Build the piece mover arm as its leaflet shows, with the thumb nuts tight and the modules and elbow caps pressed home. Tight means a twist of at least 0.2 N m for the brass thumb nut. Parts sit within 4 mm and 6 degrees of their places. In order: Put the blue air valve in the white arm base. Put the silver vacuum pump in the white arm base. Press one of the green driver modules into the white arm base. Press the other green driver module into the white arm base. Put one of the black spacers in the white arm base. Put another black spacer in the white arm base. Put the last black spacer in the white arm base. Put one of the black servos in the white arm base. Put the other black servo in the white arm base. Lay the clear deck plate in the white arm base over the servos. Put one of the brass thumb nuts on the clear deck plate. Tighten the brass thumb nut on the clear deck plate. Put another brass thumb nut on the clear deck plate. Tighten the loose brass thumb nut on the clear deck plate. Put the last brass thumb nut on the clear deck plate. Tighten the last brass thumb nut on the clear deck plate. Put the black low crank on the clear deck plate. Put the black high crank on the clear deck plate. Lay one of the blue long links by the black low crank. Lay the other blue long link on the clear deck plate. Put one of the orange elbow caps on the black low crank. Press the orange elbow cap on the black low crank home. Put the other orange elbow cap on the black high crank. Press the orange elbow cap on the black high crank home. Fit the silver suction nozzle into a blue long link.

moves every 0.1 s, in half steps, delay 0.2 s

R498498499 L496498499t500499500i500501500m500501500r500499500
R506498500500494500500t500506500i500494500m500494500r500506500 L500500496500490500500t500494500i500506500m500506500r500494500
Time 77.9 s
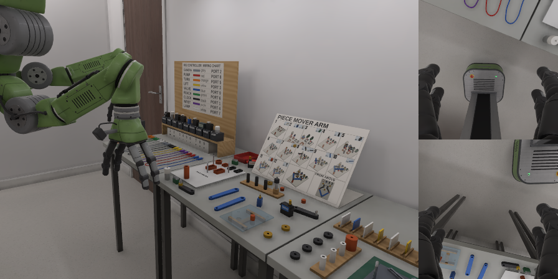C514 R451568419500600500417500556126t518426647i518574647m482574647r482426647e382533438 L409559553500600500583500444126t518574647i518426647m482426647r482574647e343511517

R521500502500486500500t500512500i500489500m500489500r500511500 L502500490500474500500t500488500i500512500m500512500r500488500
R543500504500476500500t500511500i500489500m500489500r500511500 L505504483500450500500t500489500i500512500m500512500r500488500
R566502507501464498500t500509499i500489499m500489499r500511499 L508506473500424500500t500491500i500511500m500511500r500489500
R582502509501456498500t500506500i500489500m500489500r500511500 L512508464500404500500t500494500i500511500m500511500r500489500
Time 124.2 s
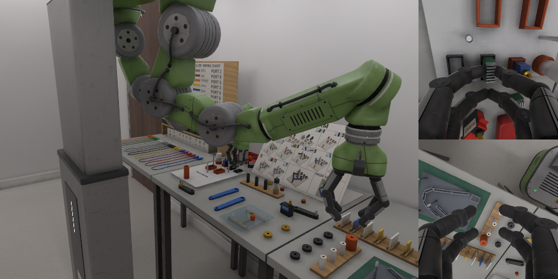C514 R573570378501600500410500544030t518477646i518523647m482523647r482477647e510533414 L533611566486597518440477576007t519513646i518490645m482495645r482505645e472549523

L497494500
L499494502
L499494502
hold
hold
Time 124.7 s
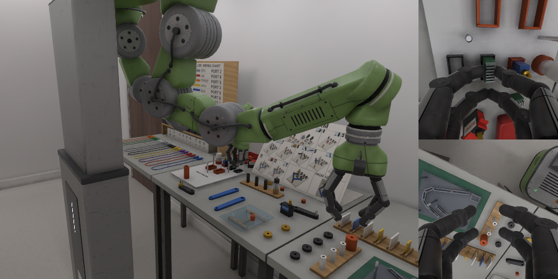C514 R574570379500600500410500544030t518477646i518523647m482523647r482477647e510533414 L533610566485597517440477577007t518513646i518490645m482495645r482505645e472549523

Lt500482491i500527486m500525485r500475485
Lt500494498i500510496m500509496r500491496
Lt500501500i500499500m500499500r500501500
Lt500501500m500499500r500501500
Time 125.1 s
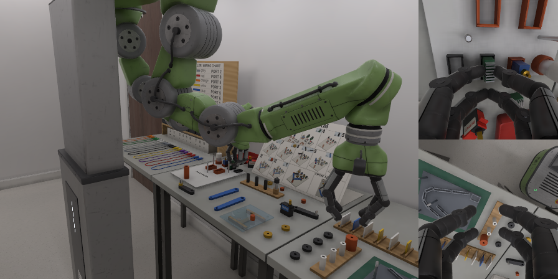C514 R574570379500600500410500544030t518477646i518523647m482523647r482477647e509532414 L533610566486597518440477577007t518512646i518489646m482495646r482505645e472549523

Lt500502500i500499500m500499500r500501500
Lt500502499i500499499m500498499r500502499
Lt500504499i500497499m500497499r500503499
Lt500503500
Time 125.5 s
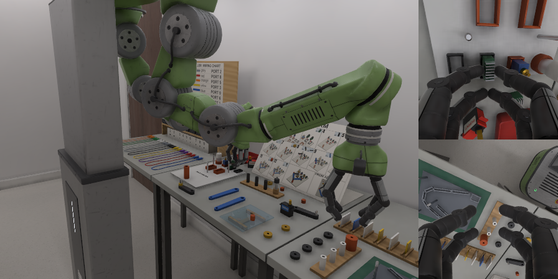C514 R574570379500600500410500544030t518477646i518523647m482523647r482477647e509532414 L534610566486597518440477576013t519515646i518487646m482493646r482507646e472549523

Lt500501500i500498500m500496500r500504500
Lt500499501m500493501r500507501
Li500499501m500493501r500507501
hold
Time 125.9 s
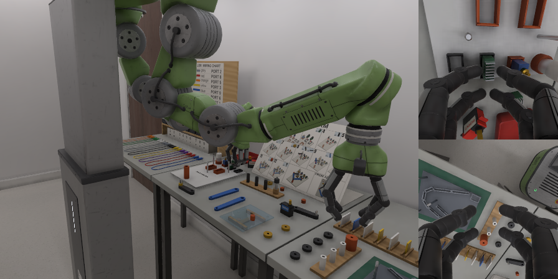C514 R574570379500600500410500544030t518477646i518523647m482523647r482477647e509532414 L534610566486597518440477576018t519518646i518484645m482489645r482511645e472549523

Li500499501r500503501
hold
hold
L497480500501502498500
L498458503498508499500t500503500i500497500m500497500r500503500
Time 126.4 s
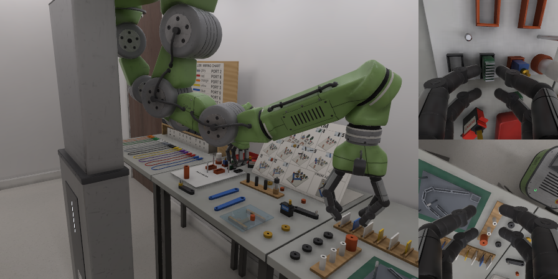C514 R574570379500600500410500544030t518477646i518523647m482523647r482477647e509532414 L534610566486597518440477577018t519517647i518483647m482483646r482517647e472549523

L501442516495538496500t500504500i500496500m500496500r500504500
L504440531489570494500
L506456542485598496500r500502500
L508472549482612497500
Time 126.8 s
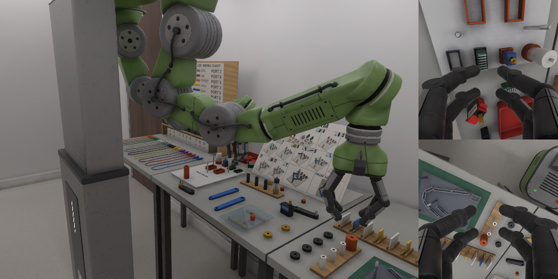C514 R574570379500600500410500544030t518477646i518523647m482523647r482477647e509532414 L534601568491598518454480586024t519520647i518480647m482480646r482520647e471548523

L511486551482620501500
L514490551482618504500
L511510541486600505500
L507530530489576504500
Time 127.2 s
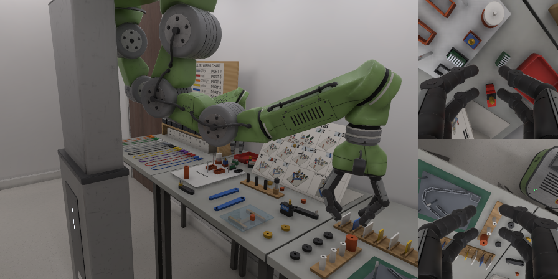C514 R573570379500600500410500544030t518477646i518523647m482523647r482477647e509532414 L537596577502600507530493595026t519521647i518479647m482479646r482521647e470544530

L501544516495544504500
L498542506500518500500
L496528499
L498510499
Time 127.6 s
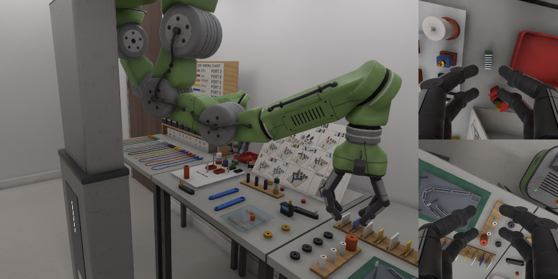C514 R574570379500600500410500544030t518477646i518523647m482523647r482477647e509532414 L539603583500600499569501572026t519521647i518479647m482479646r482521647e476538538

L498500499501500498500
hold
hold
L499512502
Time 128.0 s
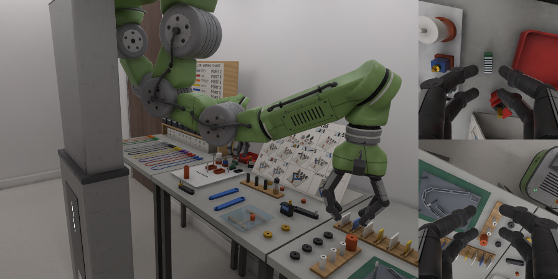C514 R573570379500600500410500544030t518477646i518523647m482523647r482477647e509532414 L538605582501600500570500571026t519521647i518479647m482479646r482521647e475539537

L497526500500498500500
L497534500
L497530500500498500500
L497518500
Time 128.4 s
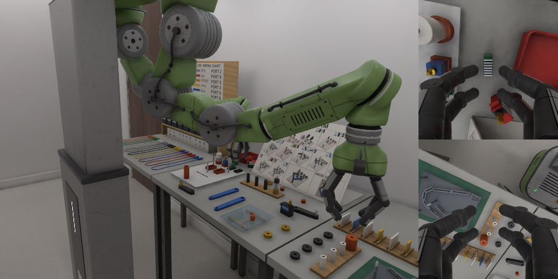C514 R574570379500600500410500544030t518477646i518523647m482523647r482477647e509532414 L538609582500600500569500572026t519521647i518479647m482479646r482521647e476540537

hold
hold
Lt500497500i500503500m500502500r500497500
Lt500495500i500505500m500504500r500495500
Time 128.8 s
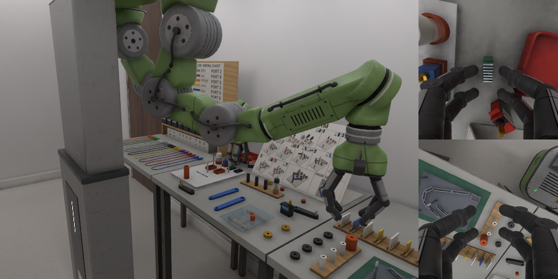C514 R574570379500600500410500544030t518477646i518523647m482523647r482477647e509532414 L539612583500600500569500572026t519521647i518479647m482479646r482521647e476540538

Lt500495500i500505500r500495500
Lt500495500i500505500m500504500r500495500
Lt500495500i500505500m500504500r500495500
Lt500495500i500505500m500504500r500495500
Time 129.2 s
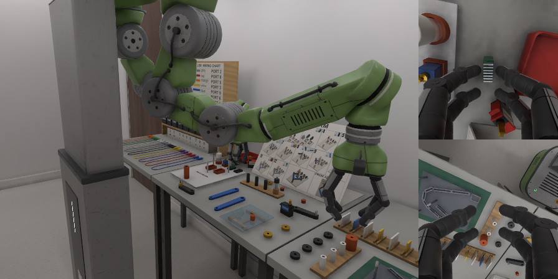C514 R573570379500600500410500544030t518477646i518523647m482523647r482477647e509532414 L538612583500600500569500572017t519516647i518483647m482482646r482517647e476540538

Lt500495500i500506500m500504500r500495500
Lt500501500i500501500m500504501r500495500
Lt500501499m500504500r500495500
Li500500499m500505500r500495500
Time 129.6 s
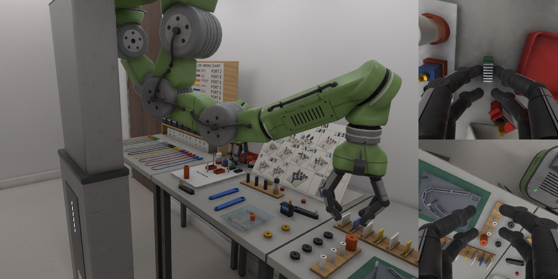C514 R574570379500600500410500544030t518477646i518523647m482523647r482477647e509532414 L539612583500600500569500572011t519513647i518486648m482487646r482511647e476540538

Lm500506500r500495500
Lm500505500
Li500503499m500501499r500498499
Lt500490496i500516493m500514492r500486492
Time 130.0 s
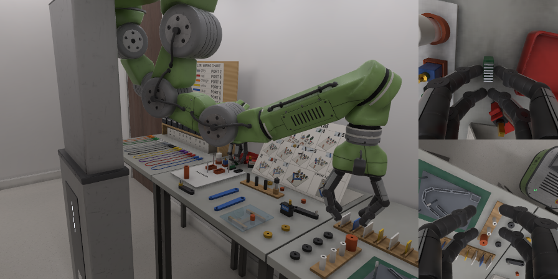C514 R574570379500600500410500544030t518477646i518523647m482523647r482477647e509532414 L538612583500600500569500572013t519514646i518485647m482492647r482506647e476540538

Lt500481491i500529485m500526484r500473483
Lt500475486i500535478m500534477r500466476
Li500533480
hold
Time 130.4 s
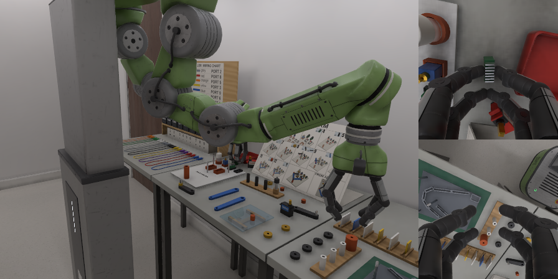C514 R574570379500600500410500544030t518477646i518523647m482523647r482477647e509532414 L538612583500600500569500572008t519513646i518489646m482494645r482504645e476540538

hold
L498482499
L498464496500494500500
L498446483500476500500
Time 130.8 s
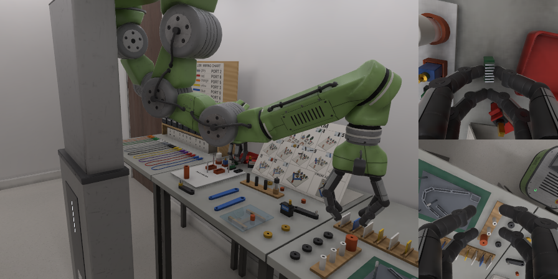C514 R574570379500600500410500544030t518477646i518523647m482523647r482477647e509532414 L538612583500600500569500572007t519512645i518489645m482494645r482504645e476540538

L498438469500452500500
L500450450500424500500
L501468436499402502500
L501482428497392500500
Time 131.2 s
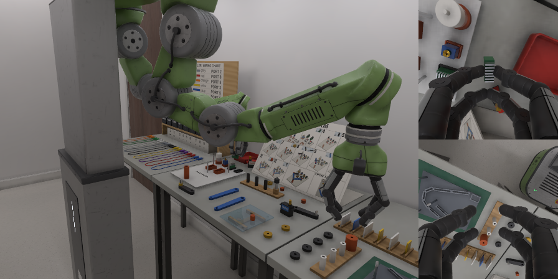C514 R573570379500600500410500544030t518477646i518523647m482523647r482477647e509532414 L539601578501600501551499586007t519512645i518489645m482494645r482504645e474541535

L502484431497392500500
L501494436497402500500
L501502446499416502500
L499522462499440502500
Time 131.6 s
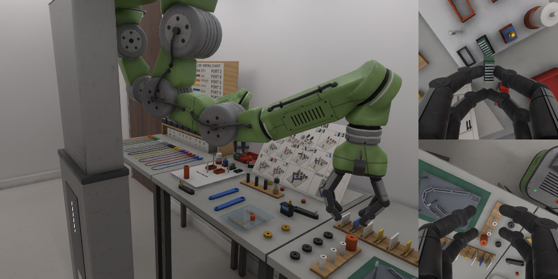C514 R574570379500600500410500544030t518477646i518523647m482523647r482477647e509532414 L539597564501600500479500598007t519512645i518489645m482494645r482504645e472545528

L500536477500464500500
L498544489498484499500
L500536497498494499500
L497522500
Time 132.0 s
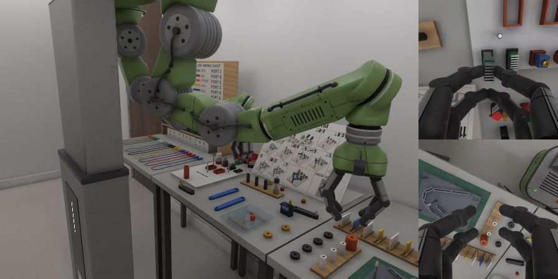C514 R574570379500600500410500544030t518477646i518523647m482523647r482477647e509532414 L540603557500600501444499583007t519512645i518489645m482494645r482504645e471548524

hold
hold
L497498500
hold
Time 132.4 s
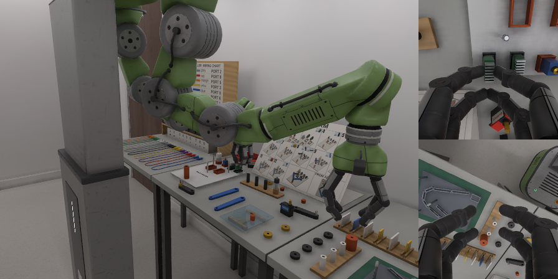C514 R574570379500600500410500544030t518477646i518523647m482523647r482477647e509532414 L540607557500600500443500582007t519512645i518489645m482494645r482504645e470549524

L499502502500498500500
L499504502
L497502500500498500500
hold
hold
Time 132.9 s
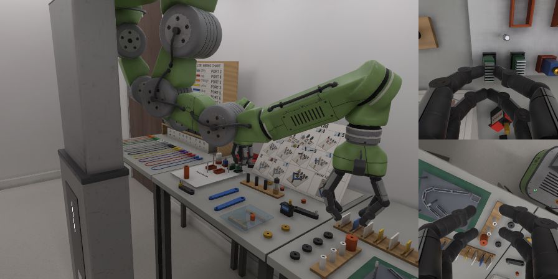C514 R574570379500600500410500544030t518477646i518523647m482523647r482477647e509532414 L540607557500600500442500582007t519512645i518489645m482494645r482504645e470549524

L499500502505502494500
L499502502507502490500
L497502500506502492500
hold
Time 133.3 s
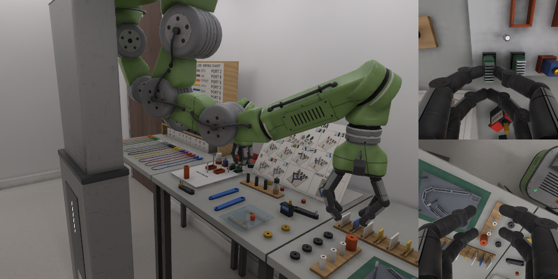C514 R574570379500600500410500544030t518477646i518523647m482523647r482477647e509532414 L540607557501600501442500582007t519512645i518489645m482494645r482504645e470550523

hold
hold
L497504500
L497506500500498500500
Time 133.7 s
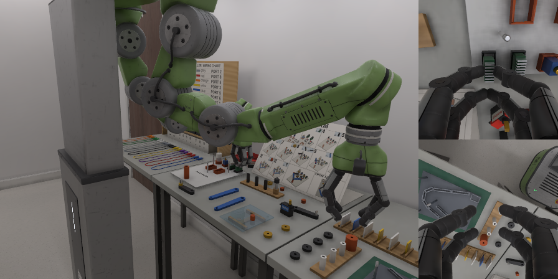C514 R573570379500600500410500544030t518477646i518523647m482523647r482477647e509532414 L540608557505600504443500582007t519512645i518489645m482494645r482504645e467551522

L497508500
L497512500
L497518500
L497524500
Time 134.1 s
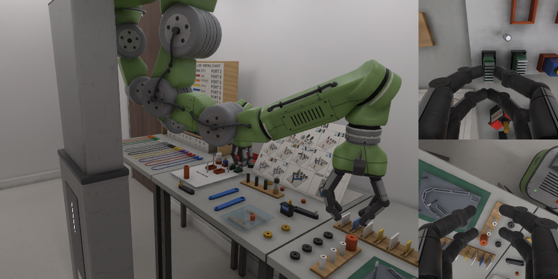C514 R573570379500600500410500544030t518477646i518523647m482523647r482477647e509532414 L540608557505600504442500582007t519512645i518489645m482494645r482504645e468551522

L497530500
L497536500
hold
L494534501
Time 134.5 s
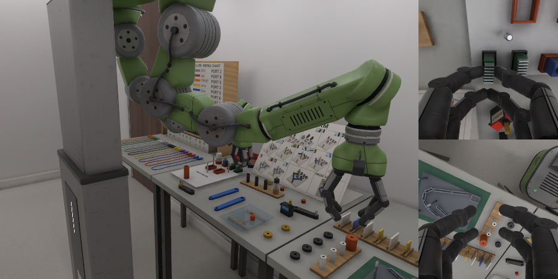C514 R573570378501600500410500544030t518477646i518523647m482523647r482477647e509532414 L541609557505600504442500582007t519512644i518489645m482494645r482504645e468551522

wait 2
L494522501
L494514501
L494504501
L496496499
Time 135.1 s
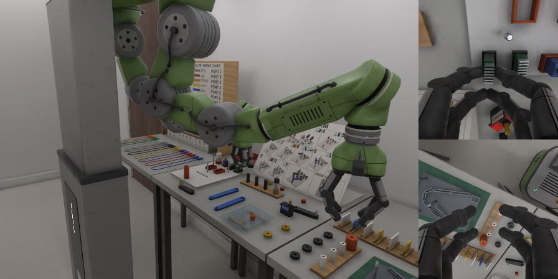C514 R573570378501600500410500544030t518477646i518523647m482523647r482477647e509533414 L540609557505600504442500582007t519512644i518489644m482494645r482504645e469551523

L496496499
hold
hold
Lt500477489i500534480m500532479
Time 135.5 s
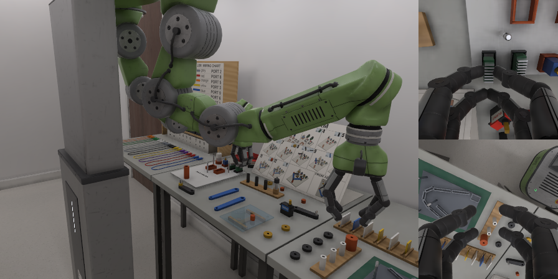C514 R574570379500600500410500544030t518477646i518523647m482523647r482477647e510532414 L540608557504600503442500582007t518512644i518489645m482494645r482504645e468551522

hold
L499498502
L499496502
hold
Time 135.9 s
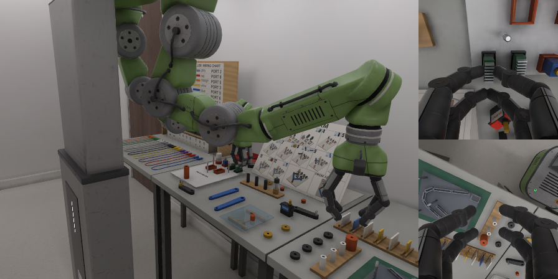C514 R573570379500600500410500544030t518477646i518523647m482523647r482477647e509532414 L540608557505600504442500582007t518512645i518489645m482494645r482504645e468551522

hold
hold
L497496500
L497494500
hold
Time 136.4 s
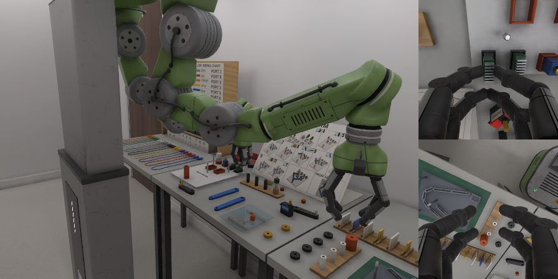C514 R574570379500600500410500544030t518477646i518523647m482523647r482477647e509532414 L540608557505600504442500582007t519512646i518489645m482494645r482504645e468551522

hold
hold
L498486499
L500474493
L515476474
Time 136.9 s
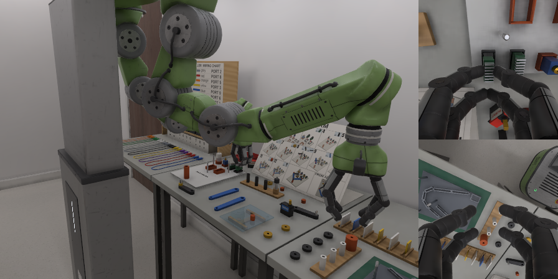C514 R574570379500600500410500544030t518477646i518523647m482523647r482477647e509532414 L540607557505600504442500582007t519512646i518489645m482494645r482504645e468551522

L527492455502500501500
L531512448
L528528453503500500500
L517534470
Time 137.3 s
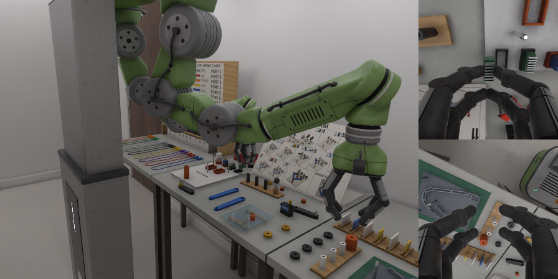C514 R573570379500600500410500544030t518477646i518523647m482523647r482477647e509532414 L544604551504600504442499582007t519512646i518489645m482494645r482504645e470550521

L504530488
L497518498
L496506502
hold
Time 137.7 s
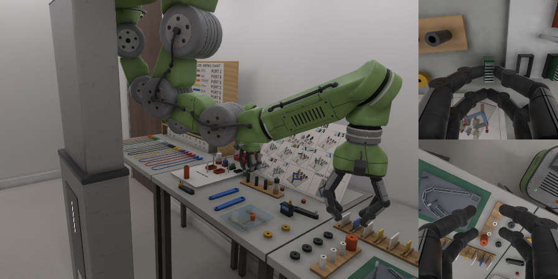C514 R574570379500600500410500544030t518477646i518523647m482523647r482477647e509532414 L548610546504600505442498581007t519512646i518489645m482494645r482504645e472551518

hold
L498506499
L498512499
L497510500
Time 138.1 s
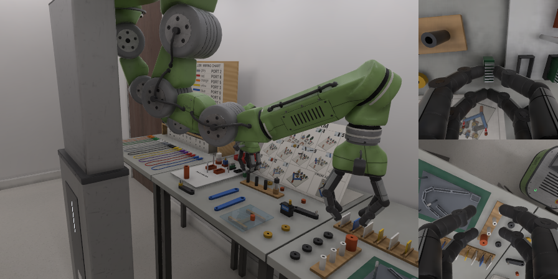C514 R574570379500600500410500544030t518477646i518523647m482523647r482477647e509532414 L547611546504600505442498582007t519512646i518489645m482494645r482504645e471551518

hold
hold
hold
L496506499t500488494i500518492m500518491r500482490
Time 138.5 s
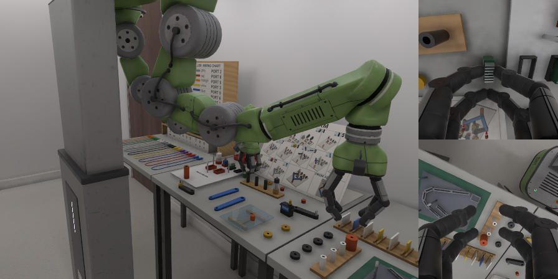C514 R573570379500600500410500544030t518477646i518523647m482523647r482477647e509532414 L548612546505600505442498582007t518512646i518489645m482494645r482504645e472551518

Lt499500500i500501500m500501500r500499500
Lt500501500i500499500m500499500r500501500
Lt500501500i500499500m500499500r500501500
Lt500502500i500499499m500499499r500501499
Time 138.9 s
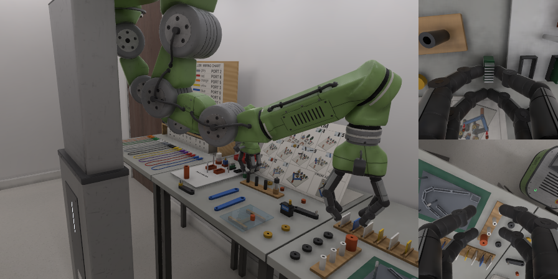C514 R573570379500600500410500544030t518477646i518523647m482523647r482477647e509532414 L548612546504600505442498582010t518513646i518487646m482493646r482505646e472551518

Lt500503500i500499500m500498500r500502500
Lt500509500i500492500m500489500r500512500
Li500491501m500489501r500513501
Lt500505501i500494501m500490501r500512501
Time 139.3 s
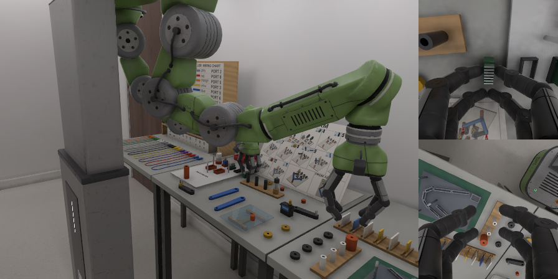C514 R574570379500600500410500544030t518477646i518523647m482523647r482477647e509532414 L547613546504600505442498582014t518516646i518485646m482491646r482507646e471551518

Lt500500501i500499500
Li500501500r500503500
hold
hold
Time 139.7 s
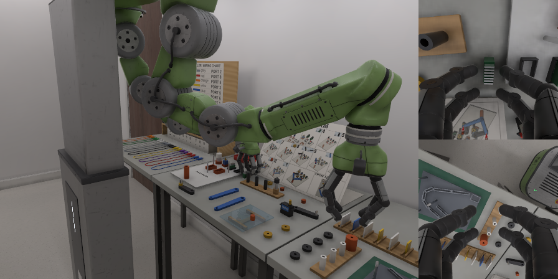C514 R574570379500600500410500544030t518477646i518523647m482523647r482477647e509532414 L547613546504600505442498582027t518522647i518479646m482480647r482520647e471551518

L500496503494500505500
L502494504488500509500t500497500i500502500m500503500r500497500
L502494504t500494500i500504500m500505500r500495500
Li500504500m500506500r500495500
Lt500494500i500504500m500506500r500495500
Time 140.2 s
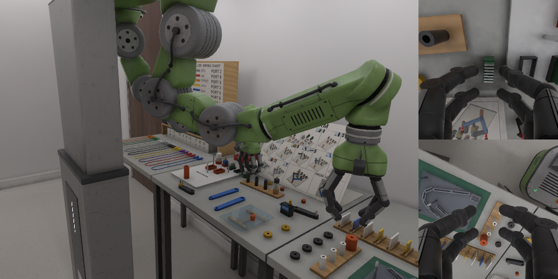C514 R573570379500600500410500544030t518477646i518523647m482523647r482477647e509532414 L548612546501600502442500582025t518521647i518480646m482480647r482520647e474549520

Lt500494500i500504500m500506500r500495500
Lt500495500i500504500m500506500r500495500
Lt500494500i500505500m500506500r500495500
Lt500500499i500499500m500506500r500495500
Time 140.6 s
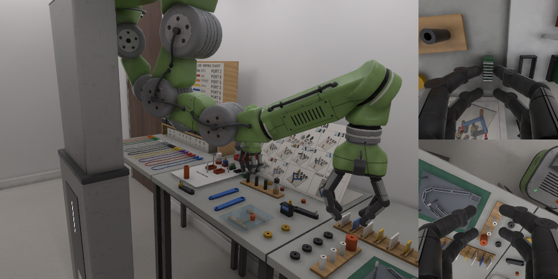C514 R574570379500600500410500544030t518477646i518523647m482523647r482477647e509532414 L548612546500600500442500582013t518513647i518484646m482487647r482514647e475549520

Lm500506500r500495500
Lr500495500
Lt500493498i500509497m500507497r500494497
Lt500484493i500523490m500520488r500481489
